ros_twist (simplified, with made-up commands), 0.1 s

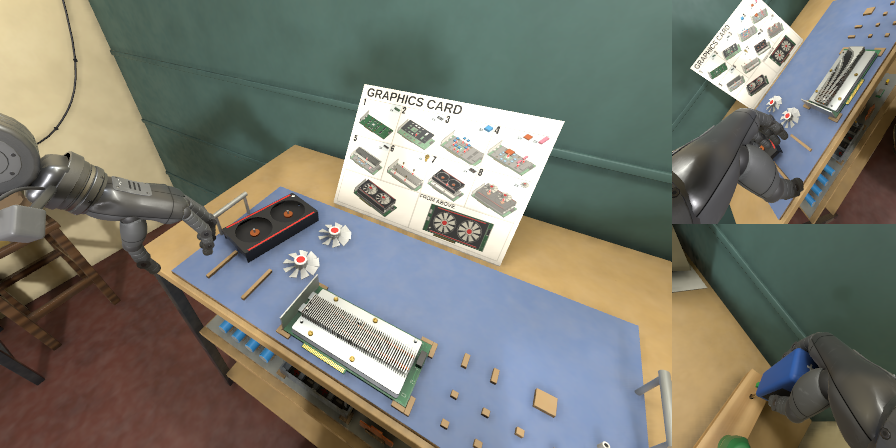R 535 -634 210, 0 8 -100, 100 1 0, 36, tips 14 21 124, 21 71 125, 4 73 125, -12 64 121, -28 67 109. L 412 289 183, 0 1 -100, -65 76 1, 58, tips 15 -10 124, 21 -83 126, 4 -83 125, -12 -84 122, -27 -85 109. Base. Camera 144 11 518, 73 12 -67, 14 -99 -2

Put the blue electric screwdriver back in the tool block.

right_twist: {linear: {x: -0.001, y: -0.002, z: -0.097}, angular: {x: 0.00, y: 0.00, z: 0.00}}
right_gripper: {position: 0.021}
right_thumb: {thumb_x: 0.000, thumb_y: 0.000, thumb_z: 0.000}
right_index: {index_x: 0.000, index_y: 0.000, index_z: 0.000}
right_middle: {middle_x: 0.000, middle_y: 0.000, middle_z: 0.000}
right_ring: {ring_x: 0.000, ring_y: 0.000, ring_z: 0.000}
right_little: {little_x: 0.000, little_y: 0.000, little_z: 0.000}
left_twist: {linear: {x: 0.000, y: 0.000, z: 0.000}, angular: {x: 0.00, y: 0.00, z: 0.00}}
left_gripper: {position: 0.058}
left_thumb: {thumb_x: 0.000, thumb_y: 0.000, thumb_z: 0.000}
left_index: {index_x: 0.000, index_y: 0.000, index_z: 0.000}
left_middle: {middle_x: 0.000, middle_y: 0.000, middle_z: 0.000}
left_ring: {ring_x: 0.000, ring_y: 0.000, ring_z: 0.000}
left_little: {little_x: 0.000, little_y: 0.000, little_z: 0.000}
cmd_vel: {linear: {x: 0.000, y: 0.000}, angular: {z: 0.00}}
